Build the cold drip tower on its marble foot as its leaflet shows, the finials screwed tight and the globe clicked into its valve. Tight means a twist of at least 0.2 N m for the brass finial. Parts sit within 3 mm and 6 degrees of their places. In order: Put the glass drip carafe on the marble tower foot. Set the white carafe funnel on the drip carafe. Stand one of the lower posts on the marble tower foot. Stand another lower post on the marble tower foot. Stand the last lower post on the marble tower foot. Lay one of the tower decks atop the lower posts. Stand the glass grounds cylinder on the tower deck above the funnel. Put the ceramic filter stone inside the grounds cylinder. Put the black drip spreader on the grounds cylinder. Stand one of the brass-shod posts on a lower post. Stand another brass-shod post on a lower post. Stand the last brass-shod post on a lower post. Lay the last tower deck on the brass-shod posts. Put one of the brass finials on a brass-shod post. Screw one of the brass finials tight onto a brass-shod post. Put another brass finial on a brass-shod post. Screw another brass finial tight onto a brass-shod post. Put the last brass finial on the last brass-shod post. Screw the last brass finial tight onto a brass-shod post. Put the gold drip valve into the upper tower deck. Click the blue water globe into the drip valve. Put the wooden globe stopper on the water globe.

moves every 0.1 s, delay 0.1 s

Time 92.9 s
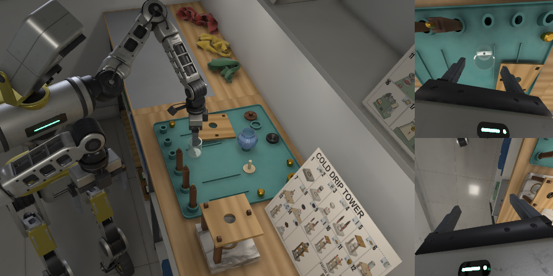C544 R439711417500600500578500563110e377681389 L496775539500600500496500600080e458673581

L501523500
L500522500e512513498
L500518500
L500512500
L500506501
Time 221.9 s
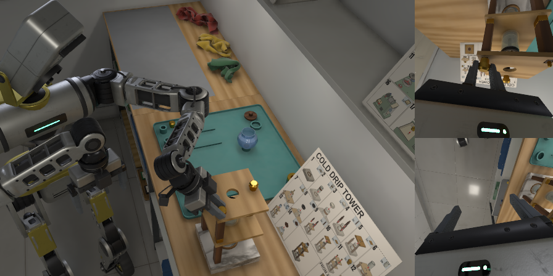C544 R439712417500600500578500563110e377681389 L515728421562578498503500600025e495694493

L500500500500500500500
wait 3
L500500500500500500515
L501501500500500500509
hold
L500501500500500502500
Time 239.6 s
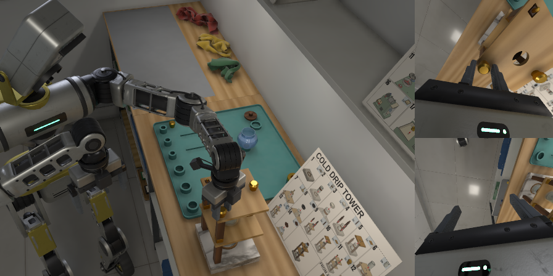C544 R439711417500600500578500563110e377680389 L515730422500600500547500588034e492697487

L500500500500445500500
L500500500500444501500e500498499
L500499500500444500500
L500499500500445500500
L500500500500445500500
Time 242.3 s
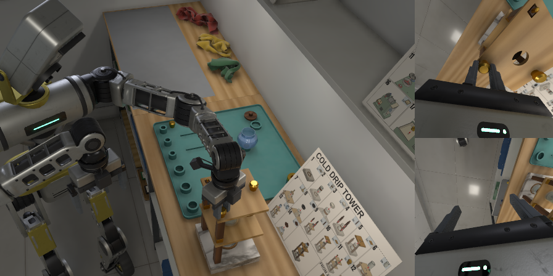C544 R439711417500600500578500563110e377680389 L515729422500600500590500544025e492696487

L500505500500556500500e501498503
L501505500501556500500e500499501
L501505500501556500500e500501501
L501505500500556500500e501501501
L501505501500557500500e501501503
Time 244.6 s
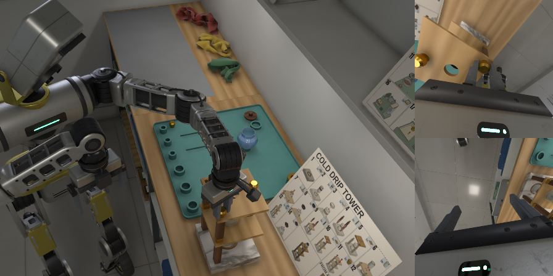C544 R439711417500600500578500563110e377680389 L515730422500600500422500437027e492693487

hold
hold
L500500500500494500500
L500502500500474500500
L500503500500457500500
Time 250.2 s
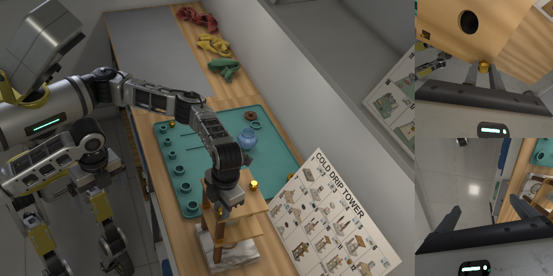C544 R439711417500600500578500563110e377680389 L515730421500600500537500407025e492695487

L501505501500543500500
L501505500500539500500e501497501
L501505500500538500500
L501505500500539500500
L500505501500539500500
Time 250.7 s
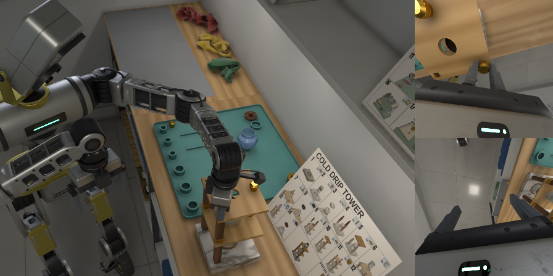C544 R439711417500600500578500563110e377680389 L515730421500600500459500409025e492694487

L500504501501539500500
L501504500501539500500
L500503500500528500500
L500503500500513500500
hold
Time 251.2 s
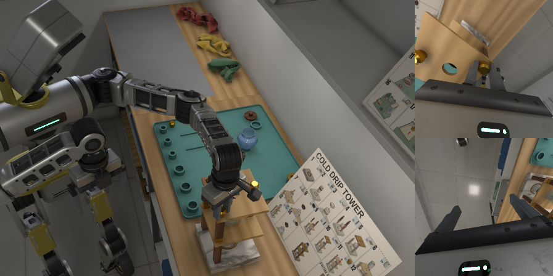C544 R439711417500600500578500563110e377680389 L515730421500600500424500435025e492694487

hold
L500503501500501500515
L500503501500501500511
hold
hold
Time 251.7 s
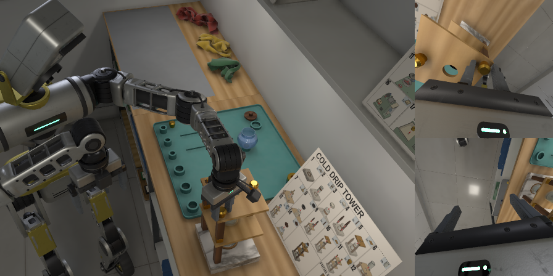C544 R439711417500600500578500563110e377680389 L515731422500600500423500436036e493695488

hold
hold
L500499500500489500500
L500499500500478500503
L500499500500474500500
L500499500500474500495
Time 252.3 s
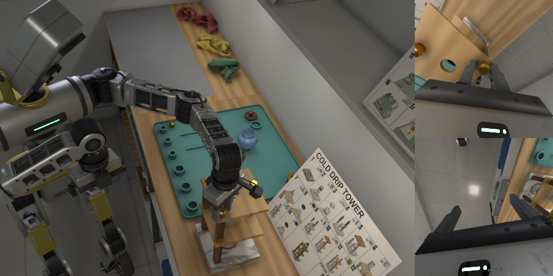C544 R439711417500600500578500563110e377680389 L515731422500600500442500419039e492695488

L500499500500475500500e500496500
L500499500500475500500
L501498500500474500500
L500498500500476500500
L500499500500485500500
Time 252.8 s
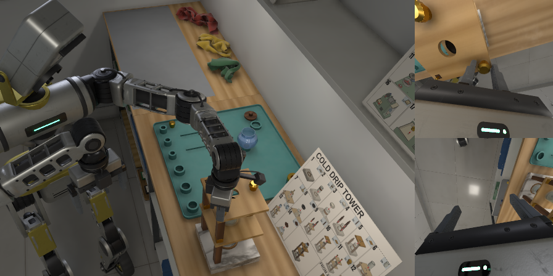C544 R439711417500600500578500563110e377680389 L515730422500600500488500401034e492694487

L500500500
hold
hold
L500500500500500500466
hold
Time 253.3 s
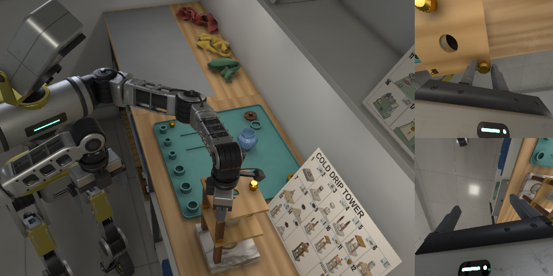C544 R439711417500600500578500563110e377680389 L515730422500600500490500400025e492694487

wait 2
L500501500
L500503500
L500504500500508500500
L500505500500522500500
L500505500500532500500
L501504500501536500500
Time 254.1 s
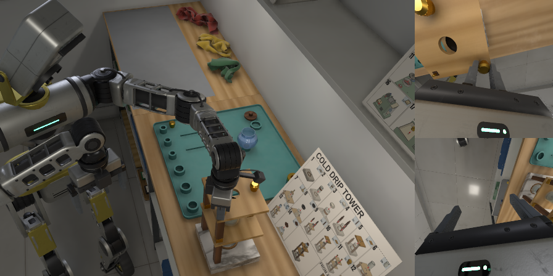C544 R439711417500600500578500563110e377680389 L515730422500600500465500406025e492694488

L501504500501537500500
L500503500500537500500
L500503500500529500500
L500503500500515500500
hold
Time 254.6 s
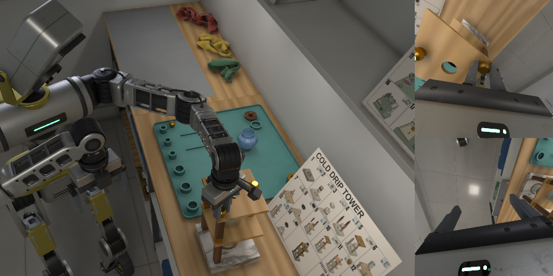C544 R439711417500600500578500563110e377680389 L515730422500600500424500435025e492695487

hold
L500500500500500500500
hold
hold
hold
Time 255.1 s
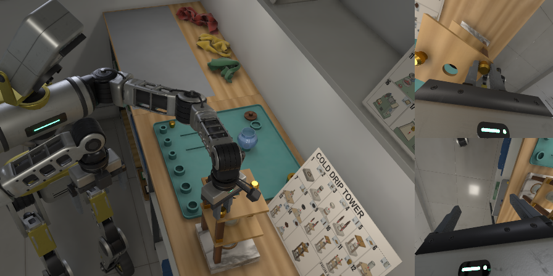C544 R439711417500600500578500563110e377680389 L515730422500600500424500435025e492695488

L500500500500501500515
L500500500500501500511
hold
hold
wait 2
L500501500501490500500
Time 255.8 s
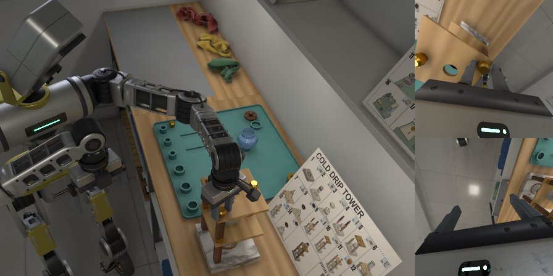C544 R439711417500600500578500563110e377680389 L515730422500600500423500436036e492695488

L500501500501479501503
L500501500500475501500
L501500500500474500495
L501499500500474499500
L500498500500474500500
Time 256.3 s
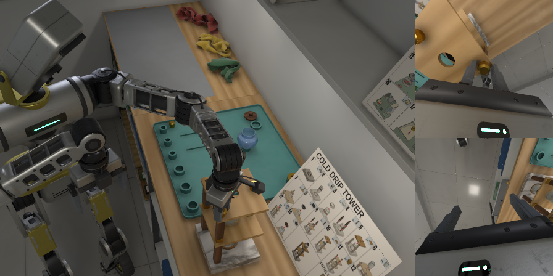C544 R439711417500600500578500563110e377680389 L515730421500600500463500407034e492695487

L499498500500475500500
L500499500500477500500
L500500500500485500500
hold
hold
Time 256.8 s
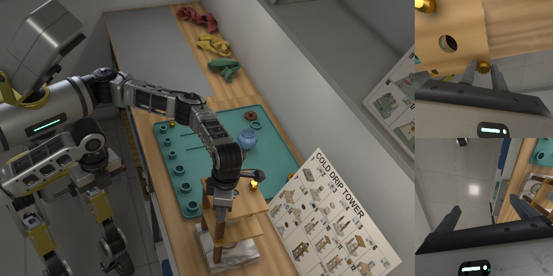C544 R439711417500600500578500563110e377680389 L515730421500600500490500401034e492696487

hold
L500500500500500500466
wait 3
L500501500
L500503500
L500504500500508500500
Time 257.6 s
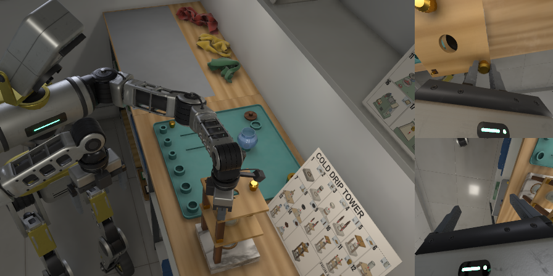C544 R439711417500600500578500563110e377680389 L515730422500600500489500401025e492696487

L500504500500522500500
L500504500500532500500e501499502
L501504500500536500500e501497502
L501503500500537500500
L500503500500537500500
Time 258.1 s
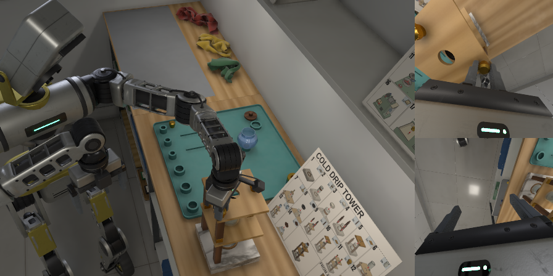C544 R439711417500600500578500563110e377681389 L515730422500600500441500419026e492695487

L500503500500529500500
L500503500501514500500
hold
L500502500500502500500
hold
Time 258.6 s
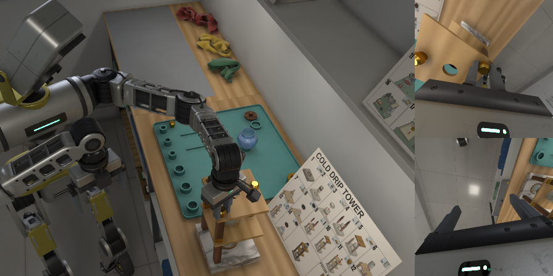C544 R439711417500600500578500563110e377681389 L515730422500600500423500436025e492695487

hold
L500502500500501500515
L500502500500501500511
hold
hold
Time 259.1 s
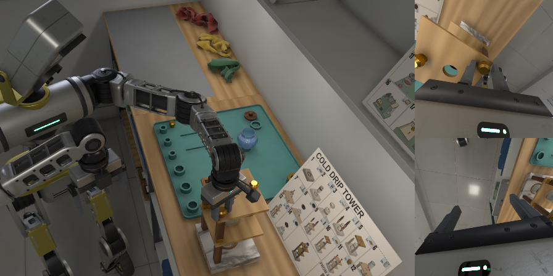C544 R439711417500600500578500563110e377681389 L515731422500600500422500437036e492695488

hold
hold
L501500500500489500500
L500499500500478500503
L500499500500474500500
L500499500500474500495
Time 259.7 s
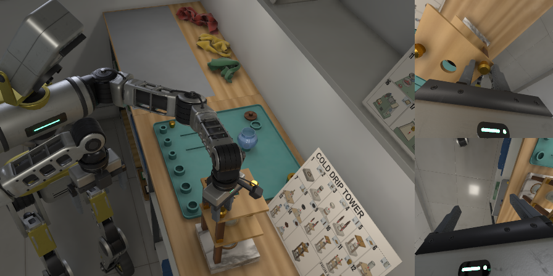C544 R439711417500600500578500563110e377680389 L515731422500600500445500416039e492695487

L500499500500474500500
L500499500500474500500
L500498500500474500500
L500498500500476500500e500496500
L500499500500485500500
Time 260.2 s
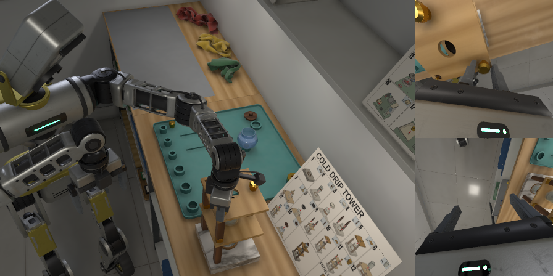C544 R439711417500600500578500563110e377680389 L515730421500600500485500401034e492695487

hold
L500501500500499501500
L500501500500500501466
hold
hold
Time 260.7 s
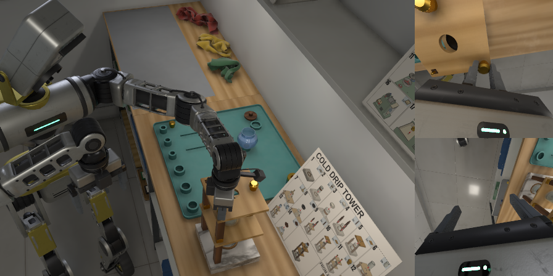C544 R439711417500600500578500563110e377680389 L515730422500600500490500400025e492695487

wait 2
L500502500
L500504500500503500500
L500504500500515500500
L500504500500528500500
L500504500500535500500
L500504500500536500500
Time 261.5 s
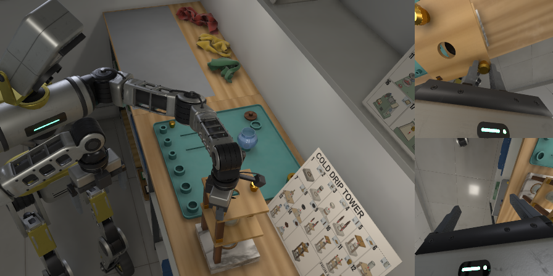C544 R439711417500600500578500563110e377680389 L515730422500600500458500409025e492695487

L501503500500536500500
L501503500500534500500
L500503500500522500500
L500502500500509500500
hold
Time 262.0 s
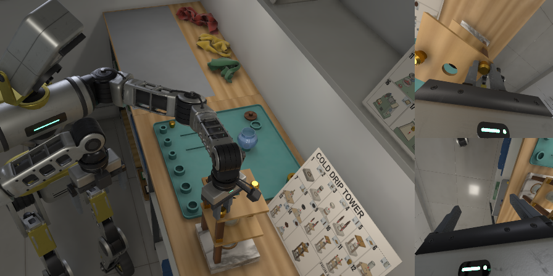C544 R439711417500600500578500563110e377680389 L515730422500600500424500436025e492695487

hold
L500502500500501500514
L500502500500501500511
hold
hold
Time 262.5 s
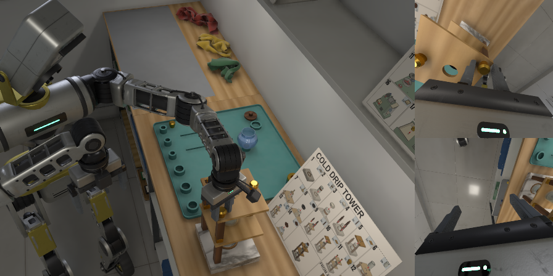C544 R439711417500600500578500563110e377680389 L515731422500600500423500436036e492696487

hold
hold
L500500500500500500464
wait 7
L500500500500500500514
hold
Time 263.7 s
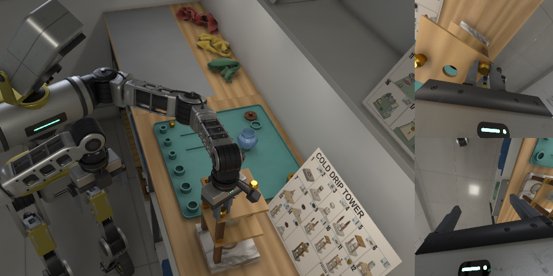C544 R439711417500600500578500563110e377680389 L515731422500600500423500436025e492696487

hold
hold
hold
L500500500500487500500
L500500500500465500500
L500500500500449500500
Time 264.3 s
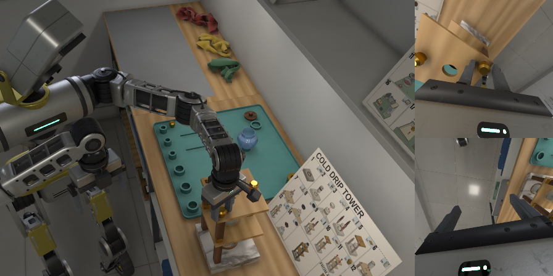C544 R439711417500600500578500563110e377680389 L515731422500600500440500420039e492696487

L500500500500444500500
L500500500500443500500
L500501500500456500500
L500500500500479500500
hold
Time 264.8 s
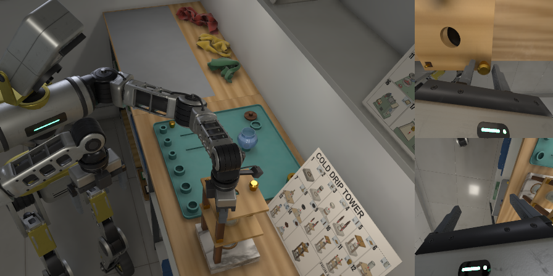C544 R439711417500600500578500563110e377680389 L515731422500600500517500401039e492698487

hold
L500500500500500500500
hold
hold
L500500500500500500461
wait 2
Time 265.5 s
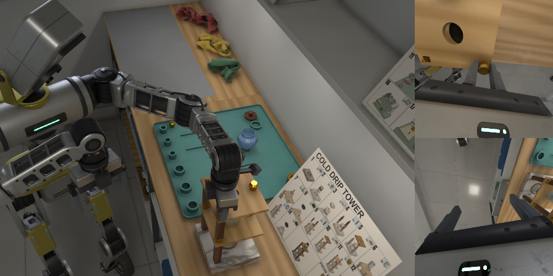C544 R439711417500600500578500563110e377680389 L515731422500600500518500402025e492698487

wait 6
L500500500500504500500
L500500500500510500500
L500500500500514500500
L500500500500514500500
L500501500500510500500
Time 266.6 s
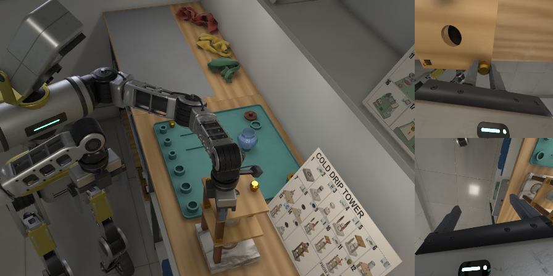C544 R439711417500600500578500563110e377680389 L515731422500600500502500400025e492697487

L500501500500507500500
L500500500500506500500
L500500500500506500500
L500501500500510500500
L500501500500512500500
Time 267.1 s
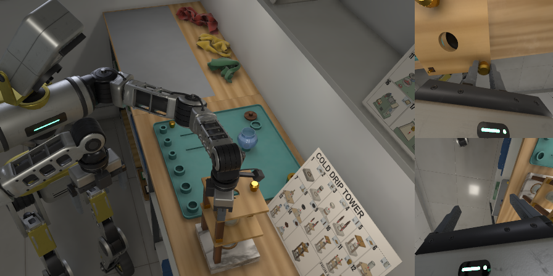C544 R439711417500600500578500563110e377680389 L515731422500600500492500400025e492697487

L500501500500510500500
L500500500500507500500
L500500500500506500500
L500500500500499500500
hold
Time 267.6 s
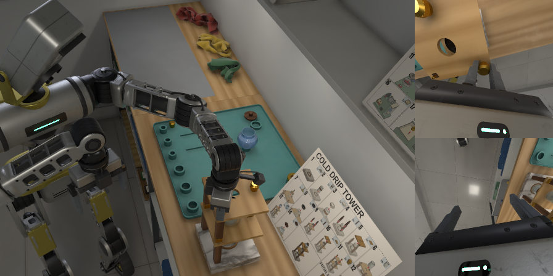C544 R439711417500600500578500563110e377680389 L515731422500600500481500402025e492697487

hold
hold
hold
L500500500500500500514
hold
hold
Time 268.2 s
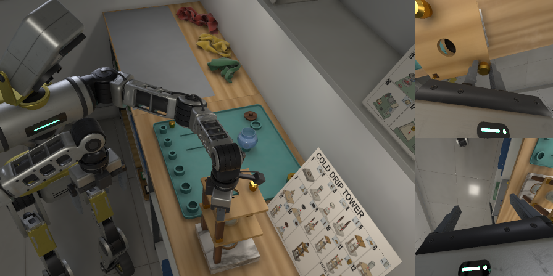C544 R439711417500600500578500563110e377680389 L515731422500600500482500402039e492698487

hold
hold
L500500500500499500500
L500500500500498500500
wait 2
L500500499
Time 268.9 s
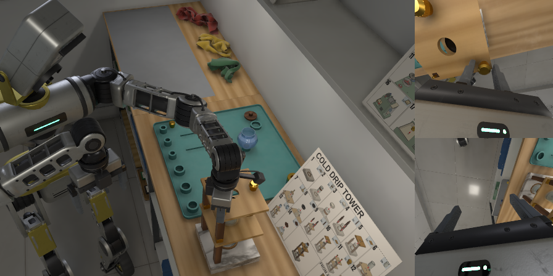C544 R439711417500600500578500563110e377680389 L515731422500600500483500401039e492698487

hold
hold
hold
L500500500500500500461
hold
hold
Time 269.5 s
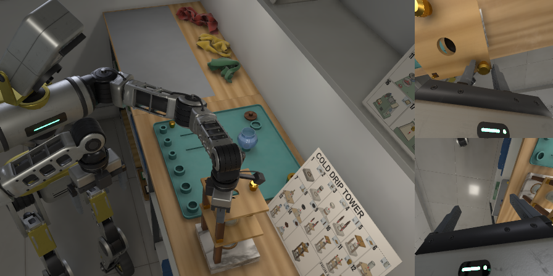C544 R439711417500600500578500563110e377680389 L515731421500600500483500401025e492697487

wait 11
L500500500500502500500
L500500500500506500500
L500500500500509500500
L500500500500511500500
L500500500500512500500
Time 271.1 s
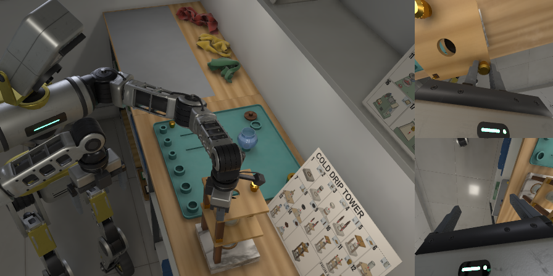C544 R439711417500600500578500563110e377680389 L515731422500600500473500404025e492697487

L500500500500509500500
L500500500500506500500
L500500500500504500500
L500500500500504500500
L500500500500506500500
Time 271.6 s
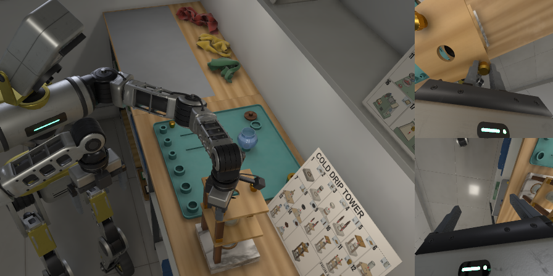C544 R439711417500600500578500563110e377680389 L515731422500600500463500407025e492697487

L500500500500508500500
L500500500500506500500
hold
hold
L500500500500501500515e499507497
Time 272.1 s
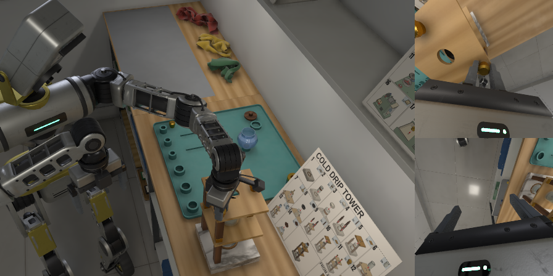C544 R439711417500600500578500563110e377680389 L515731422500600500456500410025e492697487

L500500500500501500514e498512496
hold
L500500500500500500500
hold
hold
hold
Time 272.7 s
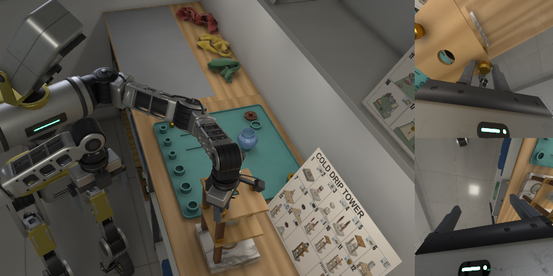C544 R439711417500600500578500563110e377680389 L515731422500600500456500410039e492700486

hold
L500491500
L500479500e498482499
L502468502500498500500e498468499
L507462506500495499500e496465502
L515465514500490498500e498472504
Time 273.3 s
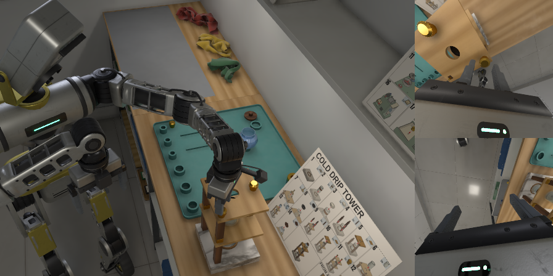C544 R439711417500600500578500563110e377680389 L516718423501600500459500409039e491689485

L523474523500485498500e502482508
L527486528500482498500
L526497529501481498496
L525504530501481498500
L524509530501481498500
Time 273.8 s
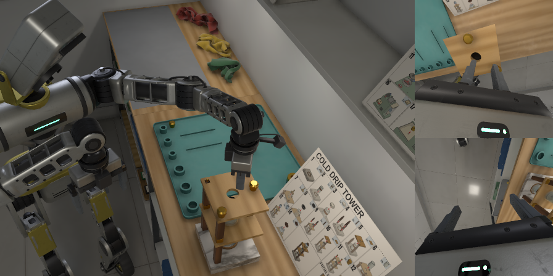C544 R439711417500600500578500563110e377680389 L531712439504600502494502400035e493685493

L523512532501481498500
L521513533501481498500
L519514534502481498500
L518514534502481498500
L516515535502482498500
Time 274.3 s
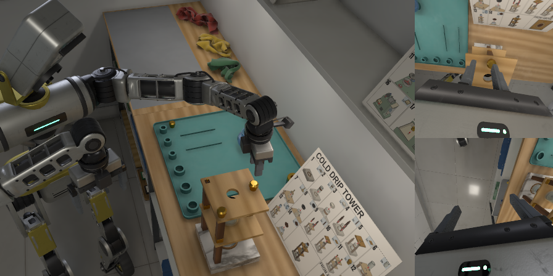C544 R439711417500600500578500563110e377680389 L542720457507600506530504405035e498691506

L514516536502482498500e504507529
L513516537502481499500
L511516538502481499500
L509517538502481499500
L507517539502481499500
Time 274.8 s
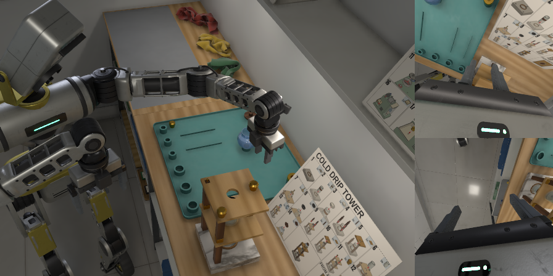C544 R439711417500600500578500563110e377680389 L548728475506599512558506419035e500695521

L505518540502482499500
L503518540503482499500
L501518540503481499500
L500518540503481499500
L497519540503481500500
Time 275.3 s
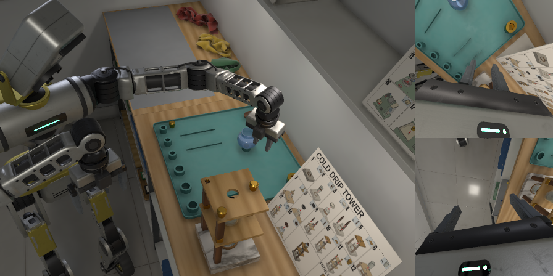C544 R439711417500600500578500563110e377680389 L549739499503598519585508448035e498700537

L495519540503482500500
L493519540503482500500
L491518540503481500500
L489518539503481500500
L487518539503482500500
